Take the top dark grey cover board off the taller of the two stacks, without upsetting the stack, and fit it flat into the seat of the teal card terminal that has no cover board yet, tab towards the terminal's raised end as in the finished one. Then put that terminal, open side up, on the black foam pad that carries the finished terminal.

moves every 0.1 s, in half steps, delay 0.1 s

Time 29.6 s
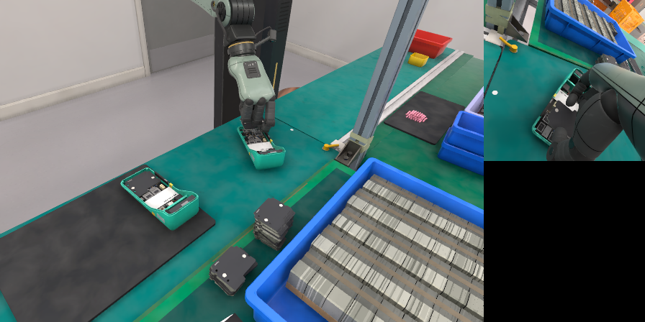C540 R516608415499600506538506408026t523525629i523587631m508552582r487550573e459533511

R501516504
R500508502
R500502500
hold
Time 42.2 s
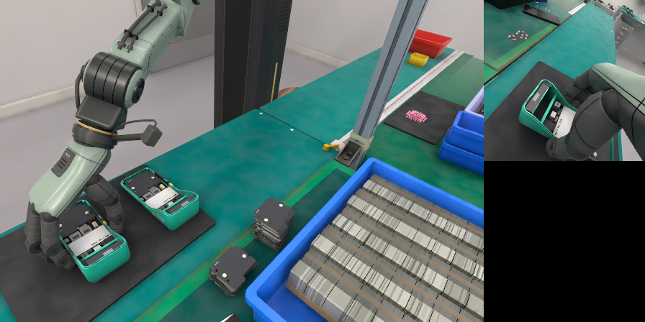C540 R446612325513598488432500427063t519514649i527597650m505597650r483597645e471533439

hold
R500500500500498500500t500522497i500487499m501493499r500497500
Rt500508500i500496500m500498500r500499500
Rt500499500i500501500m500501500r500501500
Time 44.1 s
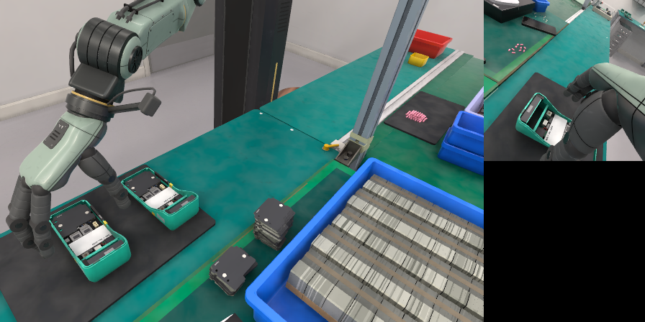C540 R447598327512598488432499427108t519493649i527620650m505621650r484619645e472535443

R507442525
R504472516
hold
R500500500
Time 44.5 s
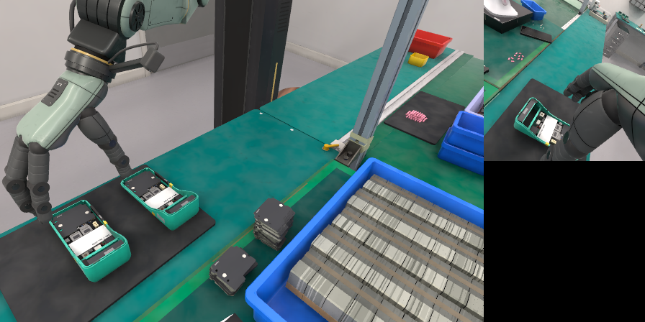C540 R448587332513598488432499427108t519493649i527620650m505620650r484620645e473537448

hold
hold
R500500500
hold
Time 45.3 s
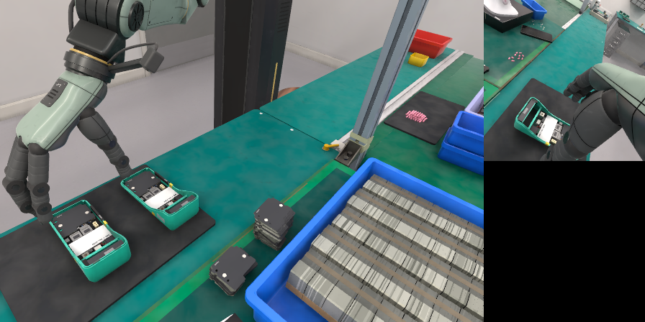C540 R448587332513598488432500427108t519493649i527620650m505620650r484620645e473537448

hold
hold
hold
hold
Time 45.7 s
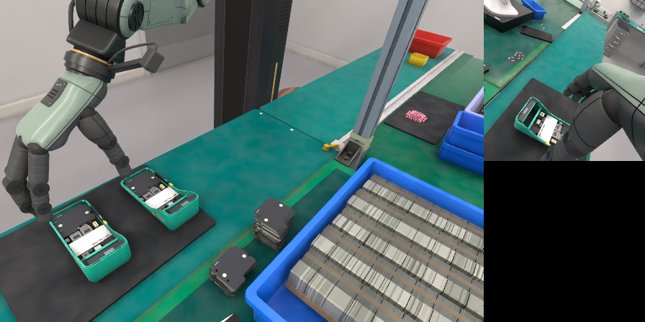C540 R448587332513598488432500427108t519493649i527620650m505620650r484620645e473537448

done
